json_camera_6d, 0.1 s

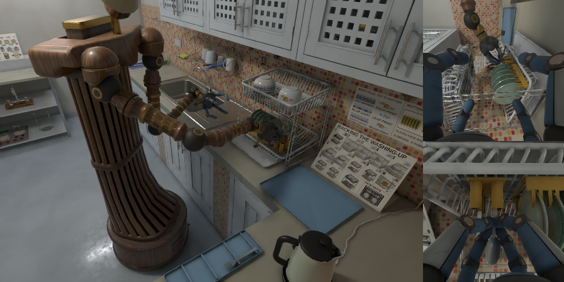R 416 -33 1616, 71 21 68, -6 -93 35, 7, tips 0 -11 179, 11 0 177, 0 16 180, -14 0 179. L 66 -228 1775, 68 47 -56, -56 83 2, 129, tips 0 74 179, 74 0 179, 0 -75 179, -74 0 179. Base. Camera 980, 0 -84 -54
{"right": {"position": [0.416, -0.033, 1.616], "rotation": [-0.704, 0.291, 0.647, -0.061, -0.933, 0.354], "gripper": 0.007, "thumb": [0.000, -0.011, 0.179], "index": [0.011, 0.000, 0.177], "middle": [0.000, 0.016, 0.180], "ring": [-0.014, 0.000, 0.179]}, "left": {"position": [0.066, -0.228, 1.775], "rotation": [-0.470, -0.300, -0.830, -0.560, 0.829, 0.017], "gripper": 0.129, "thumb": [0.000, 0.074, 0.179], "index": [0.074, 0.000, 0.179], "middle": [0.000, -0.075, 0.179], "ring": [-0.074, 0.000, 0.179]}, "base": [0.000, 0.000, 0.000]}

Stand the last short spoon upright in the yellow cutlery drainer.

{"right": {"position": [0.416, -0.034, 1.617], "rotation": [-0.721, 0.315, 0.617, -0.100, -0.929, 0.357], "gripper": 0.000, "thumb": [0.000, -0.008, 0.176], "index": [0.009, 0.000, 0.176], "middle": [-0.002, 0.008, 0.176], "ring": [-0.007, 0.003, 0.176]}, "left": {"position": [0.066, -0.228, 1.775], "rotation": [-0.470, -0.299, -0.830, -0.559, 0.829, 0.019], "gripper": 0.130, "thumb": [0.000, 0.075, 0.179], "index": [0.075, 0.000, 0.179], "middle": [0.000, -0.075, 0.179], "ring": [-0.075, 0.000, 0.179]}, "base": [0.000, 0.000, 0.000]}
